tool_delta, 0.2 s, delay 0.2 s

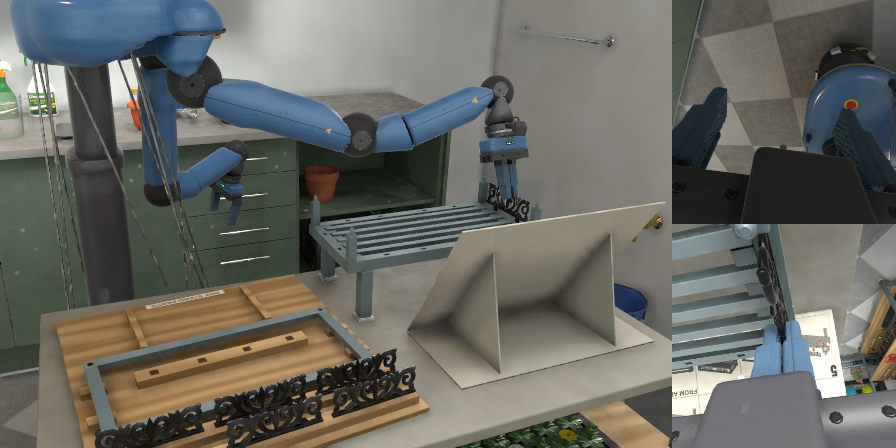R 390 457 1356, 14 93 -35, 92 0 38, 6. L -358 760 1990, -25 97 5, 67 21 -71, 94. Base. Camera 1492, 1 37 93, 100 -2 0

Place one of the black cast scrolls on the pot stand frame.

R504500508500500500494 L500500500 B500500500
